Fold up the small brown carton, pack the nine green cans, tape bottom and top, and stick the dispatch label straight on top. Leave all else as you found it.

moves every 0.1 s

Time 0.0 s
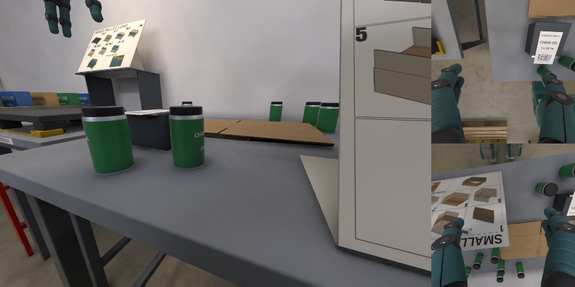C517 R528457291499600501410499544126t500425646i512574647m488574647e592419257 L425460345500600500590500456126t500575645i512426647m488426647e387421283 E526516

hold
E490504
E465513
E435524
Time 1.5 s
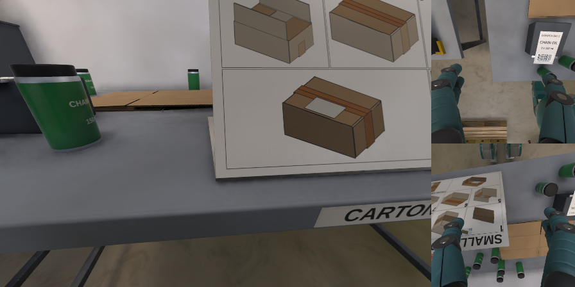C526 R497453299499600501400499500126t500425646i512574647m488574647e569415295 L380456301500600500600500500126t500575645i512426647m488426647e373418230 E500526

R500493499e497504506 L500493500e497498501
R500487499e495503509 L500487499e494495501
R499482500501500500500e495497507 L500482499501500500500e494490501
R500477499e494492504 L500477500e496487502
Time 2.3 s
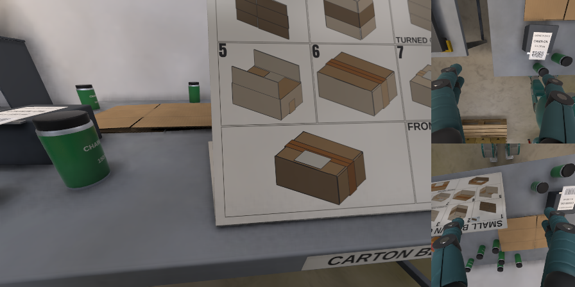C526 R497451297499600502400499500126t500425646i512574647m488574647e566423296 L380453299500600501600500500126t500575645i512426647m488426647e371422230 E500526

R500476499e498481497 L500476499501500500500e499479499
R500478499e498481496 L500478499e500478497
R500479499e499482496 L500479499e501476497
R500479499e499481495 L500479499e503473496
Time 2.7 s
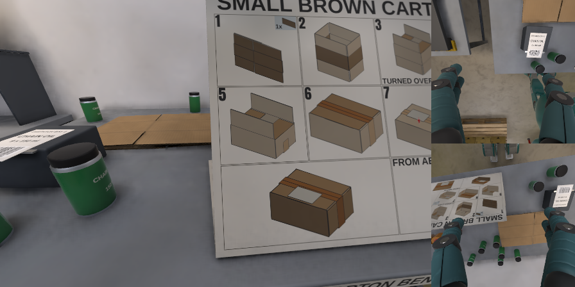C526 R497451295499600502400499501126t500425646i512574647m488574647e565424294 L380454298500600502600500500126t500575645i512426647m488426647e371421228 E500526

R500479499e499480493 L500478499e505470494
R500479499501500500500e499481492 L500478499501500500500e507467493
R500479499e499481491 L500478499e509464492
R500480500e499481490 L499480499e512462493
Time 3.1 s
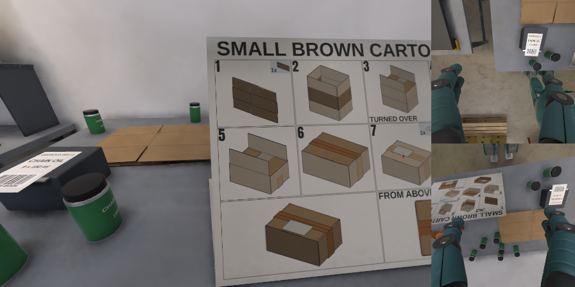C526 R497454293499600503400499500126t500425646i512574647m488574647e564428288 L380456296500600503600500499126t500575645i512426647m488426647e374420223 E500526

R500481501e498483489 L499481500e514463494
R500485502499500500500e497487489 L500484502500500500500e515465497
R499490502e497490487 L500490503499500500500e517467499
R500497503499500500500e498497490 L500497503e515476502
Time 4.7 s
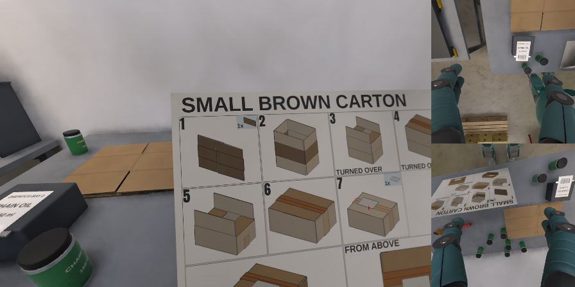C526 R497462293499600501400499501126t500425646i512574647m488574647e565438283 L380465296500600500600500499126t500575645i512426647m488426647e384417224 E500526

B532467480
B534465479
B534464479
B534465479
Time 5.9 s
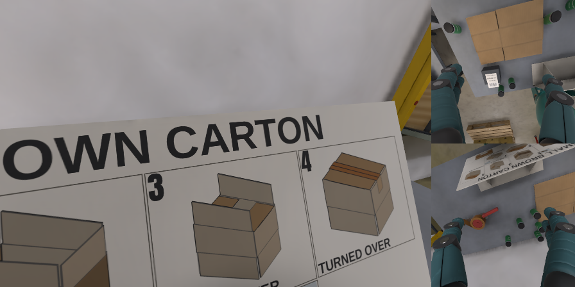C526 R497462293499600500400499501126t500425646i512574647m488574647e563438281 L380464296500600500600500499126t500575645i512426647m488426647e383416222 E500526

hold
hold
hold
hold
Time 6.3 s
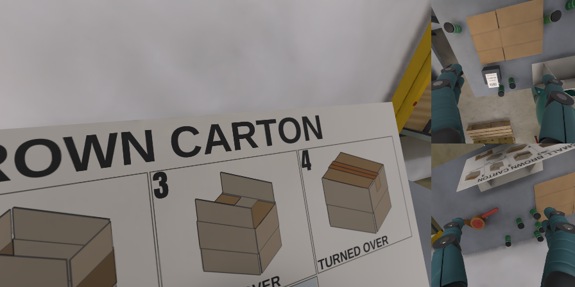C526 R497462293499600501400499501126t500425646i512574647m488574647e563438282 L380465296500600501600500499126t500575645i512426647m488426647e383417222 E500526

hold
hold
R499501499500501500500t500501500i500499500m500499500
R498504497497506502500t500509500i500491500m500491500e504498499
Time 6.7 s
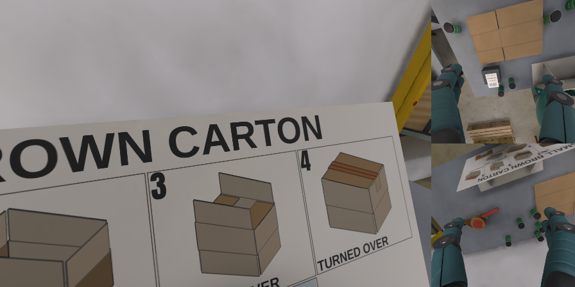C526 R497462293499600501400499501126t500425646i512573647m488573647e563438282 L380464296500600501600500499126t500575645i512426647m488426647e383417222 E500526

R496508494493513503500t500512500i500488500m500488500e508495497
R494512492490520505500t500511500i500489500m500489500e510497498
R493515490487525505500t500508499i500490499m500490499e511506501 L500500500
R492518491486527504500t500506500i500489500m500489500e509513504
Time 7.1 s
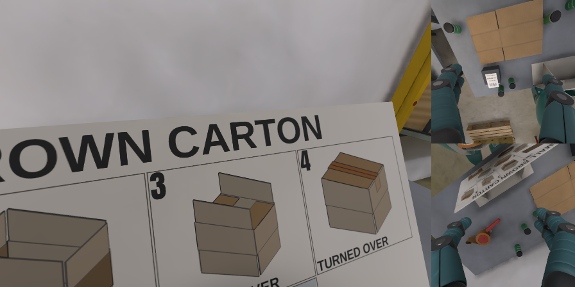C526 R494467290491599487404495529103t500439646i512559647m488559647e567438281 L380465296500600501600500499126t500575645i512426647m488426647e383417222 E500526

R491518492486527503500t500506500i500489500m500489500e509514504
R491518492485527502500t500506500i500488500m500488500
R492519491484527501500t500507500i500489500m500489500
R493519489483526501500t500508500i500489500m500489500
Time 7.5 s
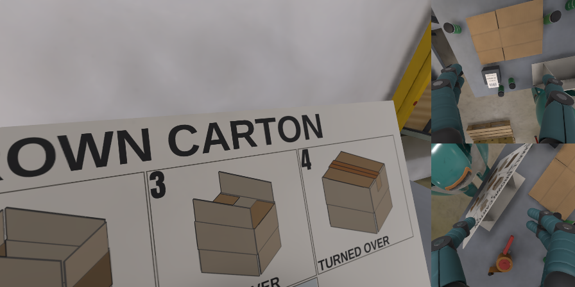C526 R490474286481594473421501561085t500445646i512547647m488547647e570444283 L380464296500600501600500499126t500575645i512426647m488426647e382417222 E500526

R494519489483525500500t500508500i500488500m500488500
R495519488482524500500t500509500i500488500m500488500
R496520486480524500500t500509500i500489500m500489500
R499524487479523500500t500509500i500495500m500495500
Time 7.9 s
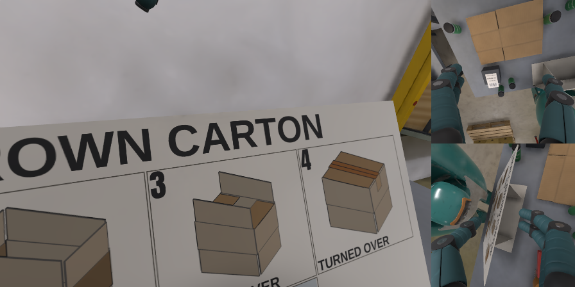C526 R487483280465583457453525585058t500456646i512532647m488532647e577453284 L380464296500600501600500499126t500575645i512426647m488426647e383417222 E500526

R500527489480522500500t500511500i500496500m500496500e523525496
R500527492483518501500t500512500e521523495
R501523495487513502500t500503499i500495499m500495499
R501515498492507501500t500508498i500491498m500491498
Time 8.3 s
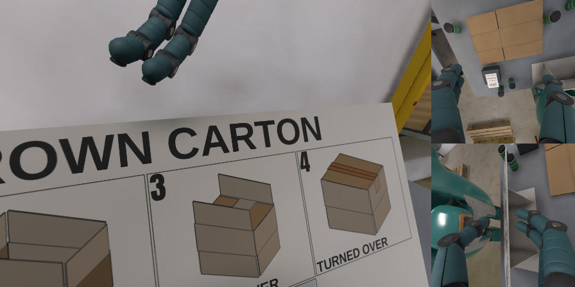C526 R487494276453571448475545586044t500468646i512529647m488529647e585464282 L380465296500600501600500499126t500575645i512426647m488426647e383417222 E500526

R500504500t500503499i500498499m500498499
Rt500508499i500497499m500497499
Rt500500501i500505501m500505501
Ri500504501m500504501
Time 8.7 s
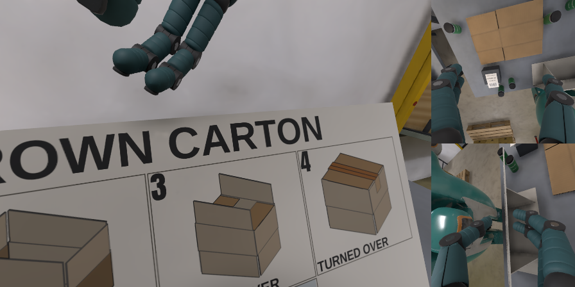C526 R487496276450569447478549584033t500474645i512524646m488524646e586465282 L380465296500600501600500499126t500575645i512426647m488426647e383417222 E500526

hold
hold
hold
hold
R500506498t500502500i500499500m500499500
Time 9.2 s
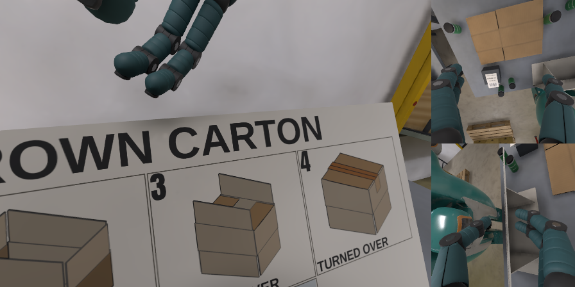C526 R487496276450569447477548585039t500471645i512528646m488528646e586465282 L380465296500600501600500499126t500575645i512426647m488426647e383417222 E500526

R501512497t500506498i500496499m500496499
R502517494t500502500i500498500m500498500
R503521492500499500500t500506499i500495499m500495499
R503522490t500500501i500499500m500499500
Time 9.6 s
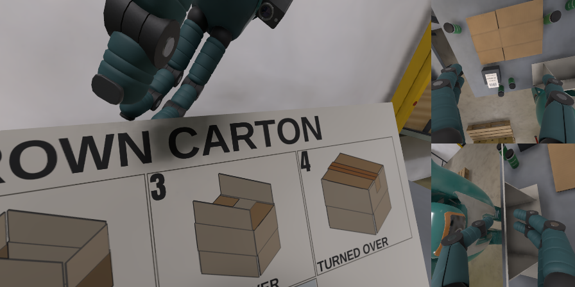C526 R488504273451569447477549584030t500476645i512524646m488524646e587469282 L380465296500600501600500499126t500575645i512426647m488426647e383417222 E500526

R503521489t500498501i500500501m500500501
R503517491t500497501
R502513493
R501507496
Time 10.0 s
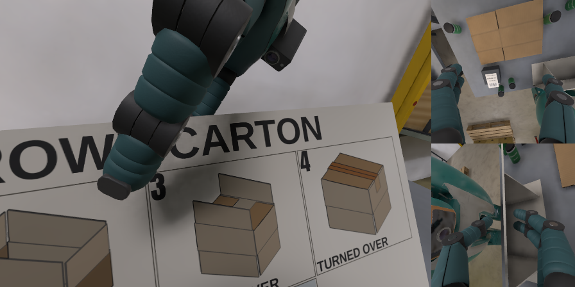C526 R489511269451569447476549584033t500474646i512525647m488525647e589473281 L380465296500600501600500499126t500575645i512426647m488426647e383417222 E500526

hold
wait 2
Rt500505500i500494500m500494500
hold
Rt500506500i500494500m500494500
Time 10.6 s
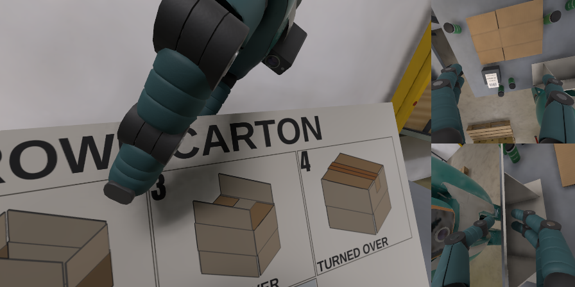C526 R489511269451569447477549584025t500478646i512520647m488520647e590474281 L380465296500600501600500499126t500575645i512426647m488426647e383417222 E500526

Rt500505500i500494500m500494500
Rt500505500i500494500m500494500
Rt500505500i500494500m500494500
Rt500505500i500494500m500494500
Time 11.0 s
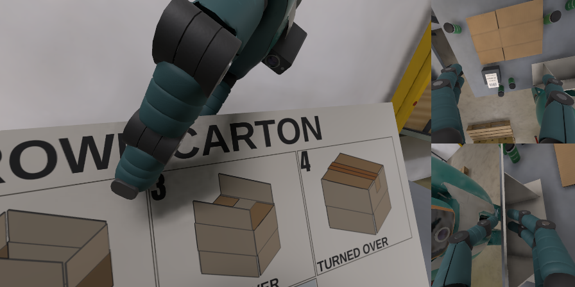C526 R489511269451569447477549584014t500483646i512515647m488515647e590474281 L380465296500600501600500499126t500575645i512426647m488426647e383417222 E500526

Rt500505500i500494500m500494500
Rt500505500i500494500m500494500
Rt500505500i500493499m500493499
Rt500505500i500499499m500494499
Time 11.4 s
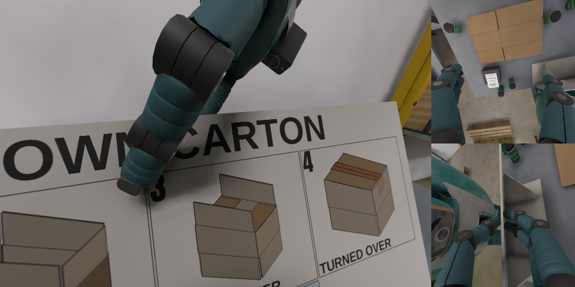C526 R489511269451569447477549584001t500490646i512508647m488508647e590474280 L380465296500600501600500499126t500575645i512426647m488426647e383417222 E500526

Rt500505500m500498499
R500497500t500508496i500492497m500493497
R500491500t500515491i500484493m500486493
R500486500t500521487i500479490m500479489
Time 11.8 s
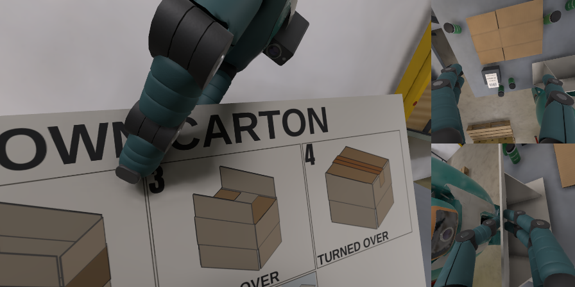C526 R489510269451569447477549584000t500492645i512507647m488507647e589473281 L380465296500600501600500499126t500575645i512426647m488426647e383417222 E500526

R500485500i500482491
R507476502500506500500i500483492e512482495
R519460506500516500500i500484492e532471484
R533454511499521500500e545470472
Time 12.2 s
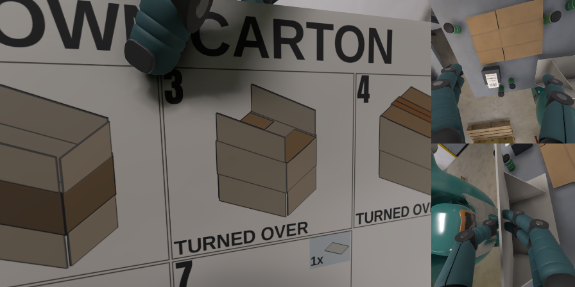C526 R494495271443569455490548587000t500492645i512505646m488507647e596465277 L380465296500600501600500499126t500575645i512426647m488426647e383417222 E500526

R545461515499521500500e549476463
R551470518499518500500e548481458
R554477519499516500500
R555480520500515500500
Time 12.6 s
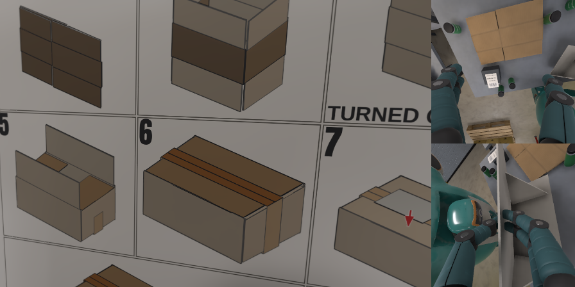C526 R517483279433569472514548586000t500492645i512505646m488507647e617456259 L380465296500600501600500499126t500575645i512426647m488426647e383417222 E500526

R556483520500514500500
R557486521499513500500
R557489521499513499500
R558491521500512499500
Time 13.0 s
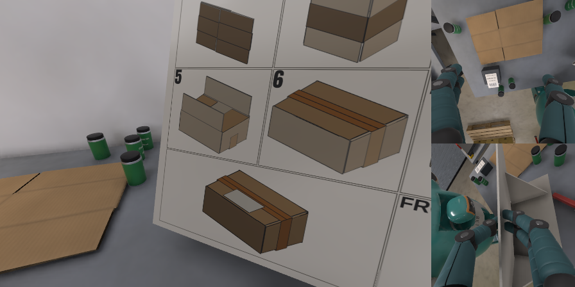C526 R539478287429569485530549582000t500492645i512505646m488507647e628452241 L380465296500600501600500499126t500575645i512426647m488426647e383417222 E500526

R558492521500512500500
R558494521500512500500
R558497521500512500500
R558499522499513500500
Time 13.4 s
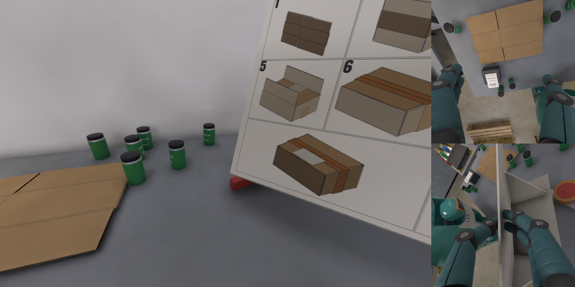C526 R568475298427568500546549574000t500492645i512505646m488507647e632450229 L380465296500600501600500499126t500575645i512426647m488426647e383417222 E500526

R558501522499513500500e503495489
R558503521500512499500
R557505521500512499500
R557509521500513500500
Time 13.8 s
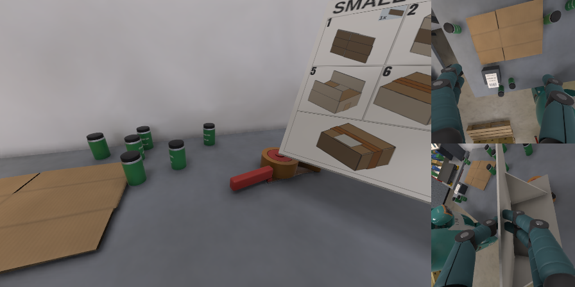C526 R590476306428569512558549565000t500492645i512505646m488507647e633449225 L380465296500600501600500499126t500575645i512426647m488426647e383417222 E500526

R557512521500514500500i500485493
R556515520500515499500
R554519520500515499500
R552525520500516500500
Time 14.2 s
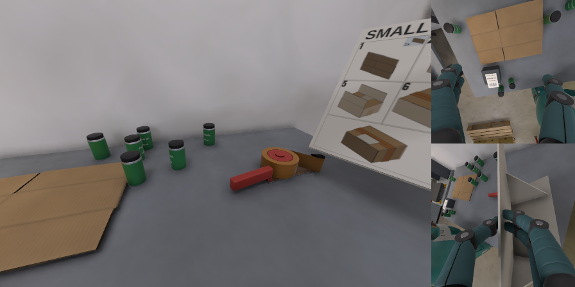C526 R618484316433569529572549549000t500492645i512505646m488507647e633453228 L380464296500600501600500499126t500575645i512426647m488426647e383417222 E500526

R549531519500518500500
R542539516500520499500
R532548511500522499500
R520545507500518500500e504504489
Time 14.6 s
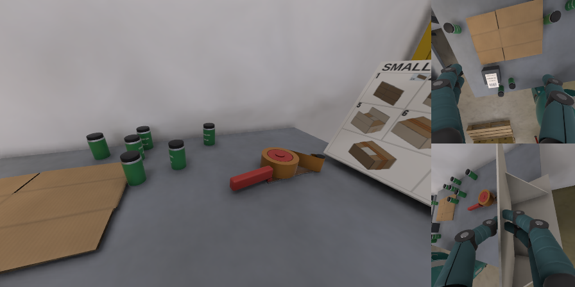C526 R634500322444569546583548529000t500492645i512505646m488507647e634458228 L380464296500600501600500499126t500575645i512426647m488426647e383417222 E500526

R508531503500509500500
R501520501
R498518500
R498516499
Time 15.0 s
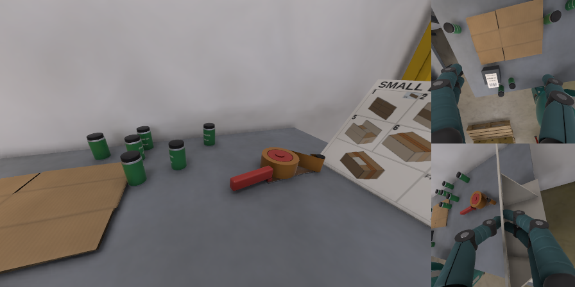C526 R637511323447569550584549522000t500492645i512506646m488506646e635460227 L380465296500600501600500499126t500575645i512426647m488426647e383417222 E500526

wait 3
R500504500
R501500500500500500500
hold
hold
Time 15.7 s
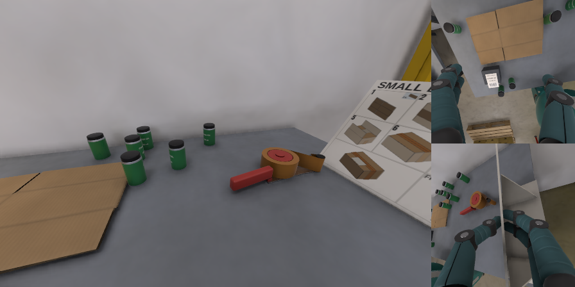C526 R637511323447568550585548523000t500492645i512506647m488506646e635460227 L380465296500600500600500499126t500575645i512426647m488426647e383417222 E500526

hold
R500500500
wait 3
R500502500t500516492i500489495m500487494 L501513501505504498500t500495500i500505500m500505500
R500504500499500500500t500505498i500497499m500496499 L501525502511508496500t500488500i500512500m500512500
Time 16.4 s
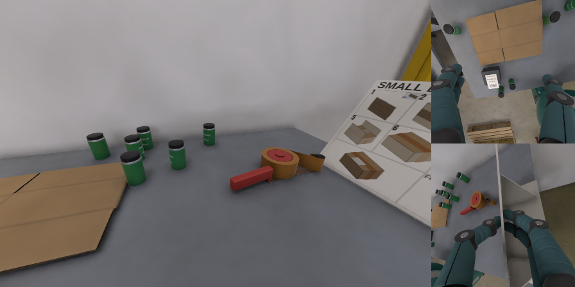C526 R637511323447568550584548523000t500492645i512506646m488506646e635460227 L381467296501600503600499497126t500574646i512427647m488427647e380418220 E500526

Rt500499500i500501500m500501500 L501530503512509495500t500488500i500512500m500512500
R499504500t500498500i500503500m500502500 L503529504512509495500t500490500i500511500m500511500
Rt500497500i500503500m500503500 L504528504512510495500t500493500i500511500m500511500
R501500500t500497500i500505500m500505500 L506530505512512494500t500495500i500511500m500511500e463574495
